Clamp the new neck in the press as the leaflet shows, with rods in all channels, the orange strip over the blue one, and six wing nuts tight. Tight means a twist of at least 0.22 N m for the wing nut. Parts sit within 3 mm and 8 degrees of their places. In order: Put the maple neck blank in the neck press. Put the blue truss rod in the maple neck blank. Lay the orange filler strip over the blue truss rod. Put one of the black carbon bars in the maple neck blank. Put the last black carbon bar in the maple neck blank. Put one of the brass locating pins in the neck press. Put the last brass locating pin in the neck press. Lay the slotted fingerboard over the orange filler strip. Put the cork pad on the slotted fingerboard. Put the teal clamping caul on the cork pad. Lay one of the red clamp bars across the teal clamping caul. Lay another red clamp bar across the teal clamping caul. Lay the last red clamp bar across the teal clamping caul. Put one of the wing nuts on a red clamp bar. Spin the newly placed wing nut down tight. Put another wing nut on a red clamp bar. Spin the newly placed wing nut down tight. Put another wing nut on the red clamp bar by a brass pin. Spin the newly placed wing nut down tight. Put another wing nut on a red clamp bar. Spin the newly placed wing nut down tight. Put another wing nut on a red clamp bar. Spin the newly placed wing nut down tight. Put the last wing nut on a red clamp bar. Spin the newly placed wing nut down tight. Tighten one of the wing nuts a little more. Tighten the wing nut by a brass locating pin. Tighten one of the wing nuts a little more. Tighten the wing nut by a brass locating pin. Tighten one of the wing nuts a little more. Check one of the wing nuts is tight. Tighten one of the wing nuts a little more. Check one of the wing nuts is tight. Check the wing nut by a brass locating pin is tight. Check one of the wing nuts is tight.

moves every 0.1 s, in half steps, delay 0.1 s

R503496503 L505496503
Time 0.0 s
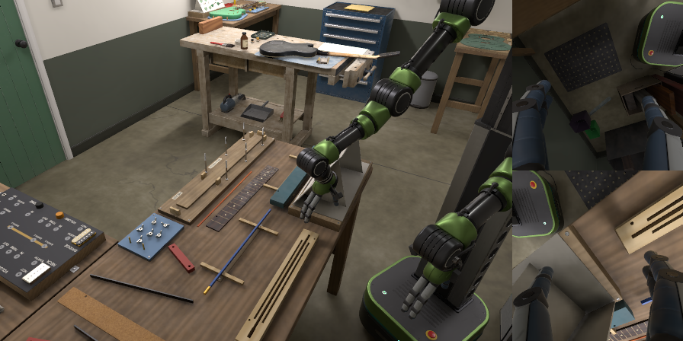C535 R564709495500600500417500445126t500425646i512574647m488574647e616617529 L618698398500600500583500555126t500575645i512426647m488426647e671609433

R501494496497502503500 L500494500497500503500
R497488485494502509500 L493492496494502509500
R491482467489506514500 L482488490490504516500
R484474451485508521500 L473482486485506521500
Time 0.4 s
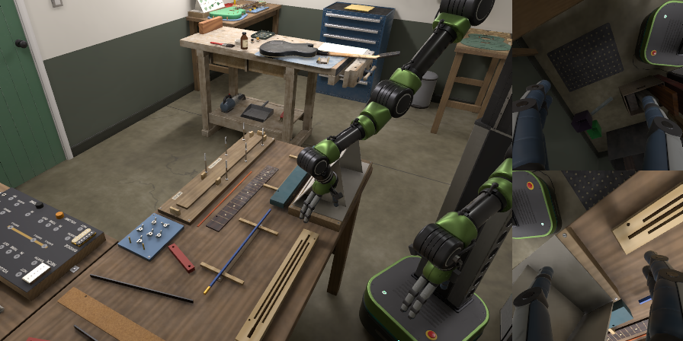C535 R564708493498600498416497446126t500425646i512574647m488574647e617618529 L617698398497600498584503555126t500575645i512426647m488426647e672610434

R480468442482510527500 L469480483482508527500
R478462435477510530500 L467478482479508530500
R481458440477512530500 L472474487477514530500
R481454448476516525500 L479470495476520523500
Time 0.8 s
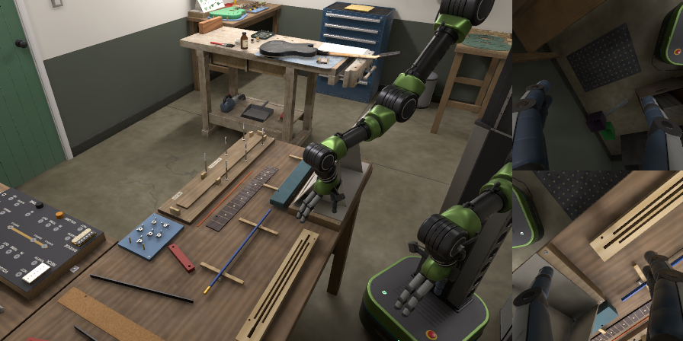C535 R560703483483598488415479452126t500425646i512574647m488574647e622623530 L611695394482598488584521550126t500575645i512426647m488426647e677618438

R483450459477524519500 L485468501476526515500
R483448465477530509500 L489466504478532507500
R482446469479534503500 L489462504477534503500
R482446473480536499500 L491460502477536501500
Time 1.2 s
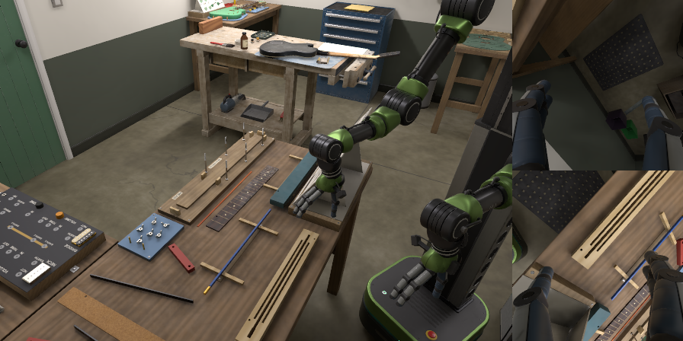C535 R556695475471593479412465468126t500425646i512574647m488574647e627627532 L608689394471594479588534532126t500575645i512426647m488426647e683625443

R481442475480536499500 L491460502478536499500
R483440478480536497500 L493460503478536499500
R484438480478536497500 L493456503478536499500
R484438482478536497500 L495456505478536499500
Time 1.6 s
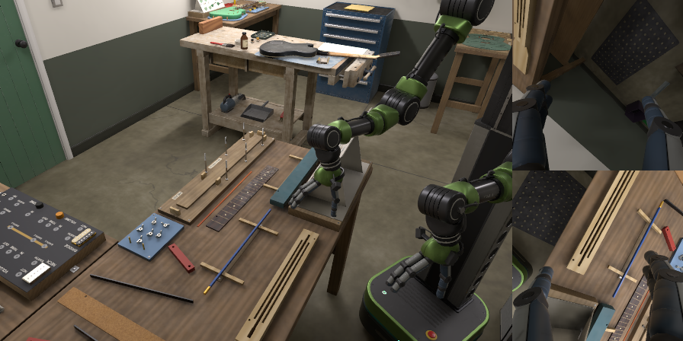C535 R553685471467591475407464491126t500425646i512574647m488574647e626627533 L606683393467591474593537509126t500575645i512426647m488426647e685628447

R485438484478538499500 L495452505477536501500
R484438488480538499500 L497452505477536501500
R488438491480536499500 L499452506477536501500
R489438493480536497500 L499450504478536499500
